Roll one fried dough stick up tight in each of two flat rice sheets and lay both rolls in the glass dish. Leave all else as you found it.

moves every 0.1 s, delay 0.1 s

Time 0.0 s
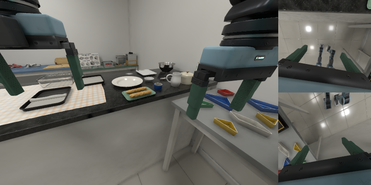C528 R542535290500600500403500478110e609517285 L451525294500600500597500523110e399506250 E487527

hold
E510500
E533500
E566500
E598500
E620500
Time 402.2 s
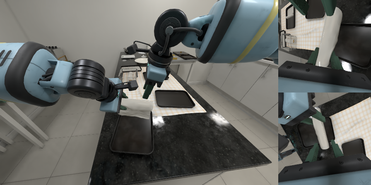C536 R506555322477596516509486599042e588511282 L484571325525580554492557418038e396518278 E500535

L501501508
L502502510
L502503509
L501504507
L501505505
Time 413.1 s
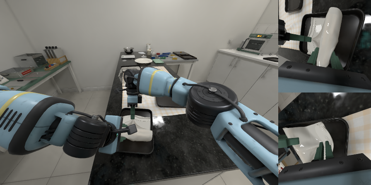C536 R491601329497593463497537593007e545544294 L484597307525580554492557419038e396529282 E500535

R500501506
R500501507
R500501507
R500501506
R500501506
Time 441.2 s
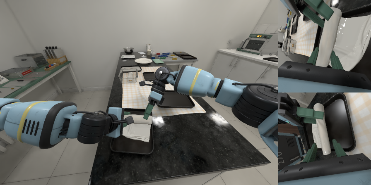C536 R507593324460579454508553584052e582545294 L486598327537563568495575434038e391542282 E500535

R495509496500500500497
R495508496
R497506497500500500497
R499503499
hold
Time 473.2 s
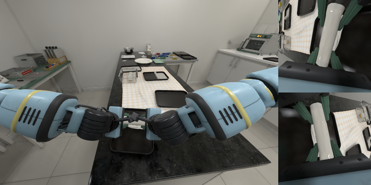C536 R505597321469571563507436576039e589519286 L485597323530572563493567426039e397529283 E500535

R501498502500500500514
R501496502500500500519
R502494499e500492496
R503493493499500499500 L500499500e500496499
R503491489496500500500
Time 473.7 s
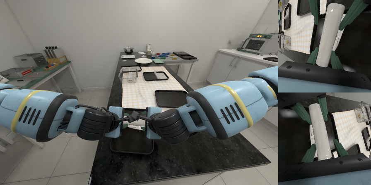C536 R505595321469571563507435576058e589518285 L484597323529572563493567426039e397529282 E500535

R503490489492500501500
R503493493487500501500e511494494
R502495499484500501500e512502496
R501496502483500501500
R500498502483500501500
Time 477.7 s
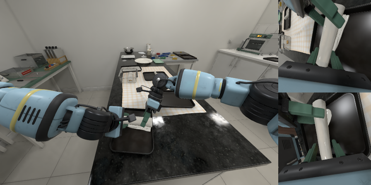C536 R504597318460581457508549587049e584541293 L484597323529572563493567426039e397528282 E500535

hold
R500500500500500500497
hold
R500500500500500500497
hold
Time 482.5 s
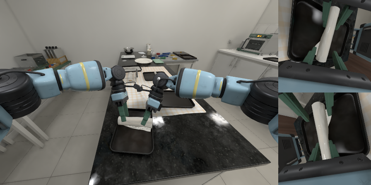C536 R504597318460581458508549587028e584540293 L483594322520586453492454412054e420535293 E500535

L501507496
L501507496
L501505497500500500503
hold
L500500501500500500497
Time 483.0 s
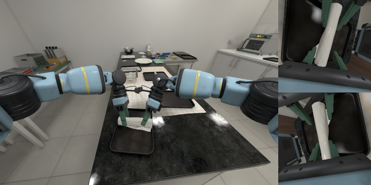C536 R504597318460581457508550587028e584540293 L484598320520586453492453412057e419537293 E500535

hold
L501500500500500500497
hold
L500500500500500500497
hold
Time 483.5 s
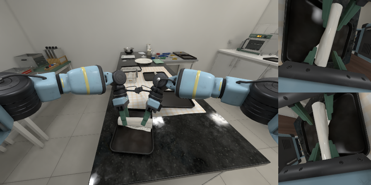C536 R504597318460581457508549587028e584540293 L484598320520586453493453412051e419537293 E500535

L500500500500500500497
hold
L500500500500500500497
hold
L500500500500500500497
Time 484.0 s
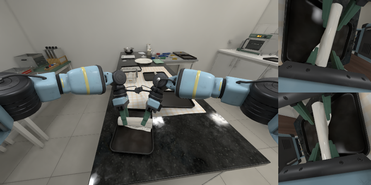C536 R504597318460581457508549587028e584540293 L484598320520586453493453412042e419537293 E500535

hold
L500500500500500500497
hold
L500500500500500500497
hold
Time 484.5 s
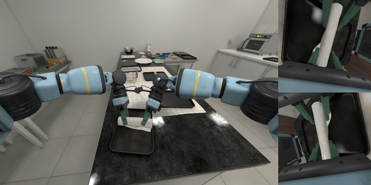C536 R504597318460581457508550587028e584540293 L484598320520586453493453412036e419537293 E500535

L500500499500500500497
hold
L500500500500500500497
hold
hold
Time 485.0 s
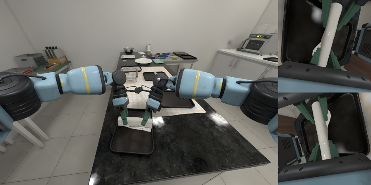C536 R504597318460581457508549587028e584540293 L484598320520586453492453412028e419537293 E500535

hold
hold
R500500500504500499500 L500500501505500499500
R500500500509500499500 L500500501510500499500
R500500499512500499500 L500499500512500499500
R500501500512500499500 L500500500512500499500
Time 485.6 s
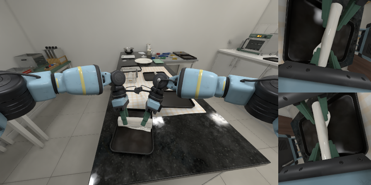C536 R504597318461585465509541591028e586538292 L484599320520590461492462408028e417536292 E500535

R500501501513500499500 L500500501513500498500
R500501502514500499500 L500500502514500498500
R500500501514500498500 L500500502515500499500e487487492
R501501501515500498500e505483494 L500501501516500499500
R501501500517500498500 L500501501517500498500
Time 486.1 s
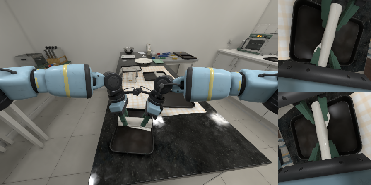C536 R504597318463592488510517598028e590530289 L484598320522596486491487401028e409529288 E500535

R501499501518500498500 L500499502517499498500
R500501501517500498500 L500501501517499498500
R500499502518500498500 L501499502518500499500
R500499501518500498500 L500499502518500499500
R500499501517500499500 L500498501518500498500e495486492
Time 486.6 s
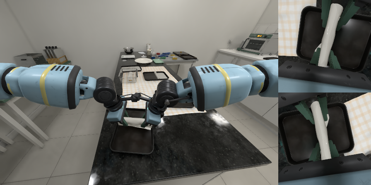C536 R505597319467592520509482598028e591520286 L484598321525595518491520402028e403523284 E500535

R500499501516500498500 L500498501517500498500
R500499501516500498500e496495499 L500499501516500498500
R500499501515500498500e501506502 L500500501515500499500
R500499501514500499500 L500499502514500499500
R500499501514500499500 L500498501514500499500
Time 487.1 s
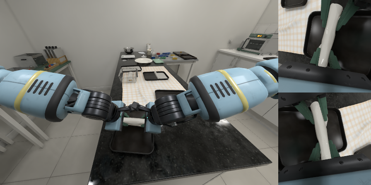C536 R505597319469583546508454588028e589515284 L484597322528585545492549413028e401518281 E500535

R500499501513500499500 L500499501513500499500
R500499500512500499500 L500499501512500499500
R500499500510500499500 L501499501511500499500e499507503
R500500500506500499500
L500500500502500499500
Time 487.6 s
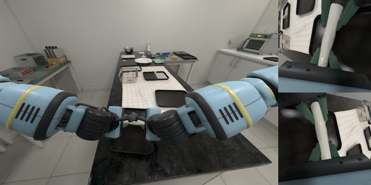C536 R505596320470572563507436576028e588519286 L485597322529572563493567426028e399523282 E500535

hold
hold
R500498502500500500514
R500495502500500500532
R502492500500499500500 L500499501500500500497
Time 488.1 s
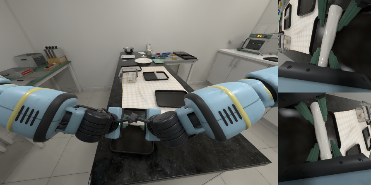C536 R504596320470571564507435576045e588519287 L485597322530572563494567426028e399523282 E500535

R503490496499499500500
R505489491496500501500 L501500500
R505490487492500501500e510486490
R504492491488499501500
R503494497485500501500e510494493 L500499500
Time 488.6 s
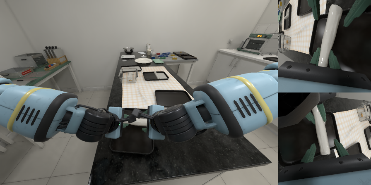C536 R506591316469576557507442581060e591514283 L485597323530572563494567426028e399523282 E500535

R501496502483500502500e511504497 L500499500
R501498503483500502500
R500499503483500502500
R500498503483500501500
R500499504483500501500
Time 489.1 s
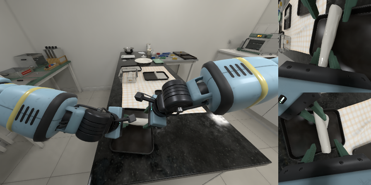C536 R507589317467589531508470595060e596515281 L485597322530572563494567426028e399523282 E500535

R501499504483500502500
R501500503483500502500 L499499500
R501500502483500501500
R500500502483500501500
R499500503483500502500 L500499500
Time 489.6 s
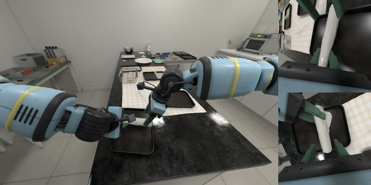C536 R507588319465593501509502600060e595522285 L484596322530572563494567426028e399523282 E500535

R500501504483500502500
R500501504484500501500
R500502503484500501500 L500500499
R499503501483500502500
R500505501483500502500e485514508
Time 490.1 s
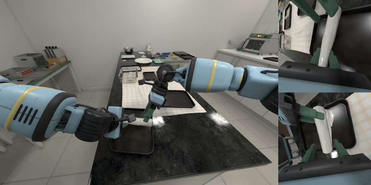C536 R507589321462588472508533594060e590531290 L484596322530572563494567426028e399523282 E500535

R500504501485500501500
R500502501491500501500
hold
hold
hold
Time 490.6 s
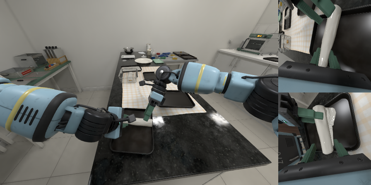C536 R507590321460581457507550586060e585537292 L484597322530572563494567426028e399523282 E500535

R499502500501501499500 L500499500500500499500
R498504499 L501499500500500497500
R497505498501500499500 L501499500500500496500
R496507498501500499503 L500500500500501496500
R496509497 L500500500500501497500
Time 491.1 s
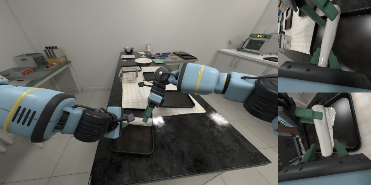C536 R506592320461582458508548587060e585537292 L485596322533570563496568426028e397524281 E500535

R495510495500500500497 L500500500499500498500
R496509495
R496508496
R497506498500500500497
R498504499
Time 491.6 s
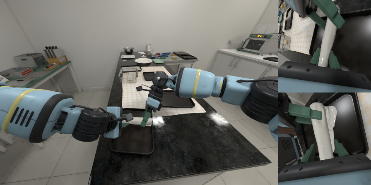C536 R504597318461582458509548587057e584539293 L485596322535570562498567426028e396525281 E500535

R499502500500500500497
R500500500
hold
R500500500500500500497
R500500500
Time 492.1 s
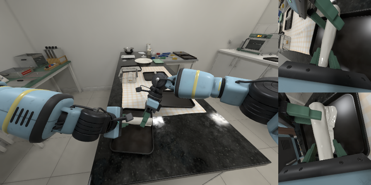C536 R504597318461582458509548587051e584540293 L485596322535570562498567426028e396525281 E500535

R500500500500500500497
hold
R500500500500500500497
hold
R500500500500500500497
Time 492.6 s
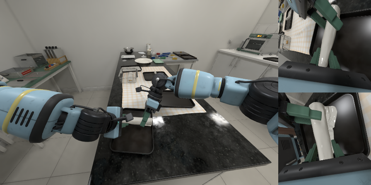C536 R504597318461582458508548587045e584540293 L485596322535570562498567426028e396525281 E500535

hold
R500500500500500500497
hold
R500500500500500500497
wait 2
L500498501500500499514
L500496502500500500532
L498492501501500502500
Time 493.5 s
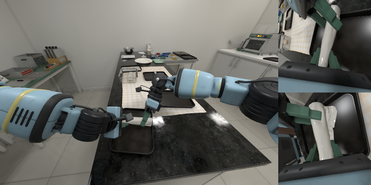C536 R504597318461582458509548587040e584540293 L485596322535570562498567426029e396525281 E500535

L496490497501500503500
L494490491498500504500
L494491487494500505500
R500499499 L495493491489500504500e501485493
L498495497484500503500e499492496
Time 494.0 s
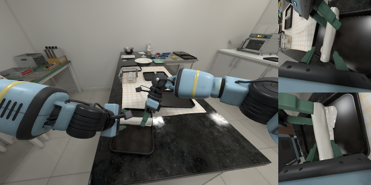C536 R504597318461582458508548587040e584540293 L482591320531574560494564424060e396519278 E500535

L500495501482500502500
R500499501 L500496502483500501500
L501498502483500501500
L501499502482500502500
R501500501 L501499503482500502500
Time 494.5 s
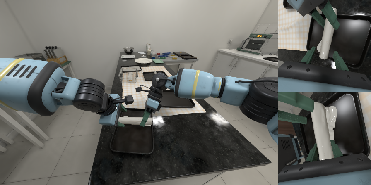C536 R504597318461582458509548587040e584540293 L482589319528590534492538408060e397516277 E500535

L501499504483500501500
L501500504483500501500
R501499500 L501500504483500502500e514509511
L500500503483500502500
L499500503483500502500
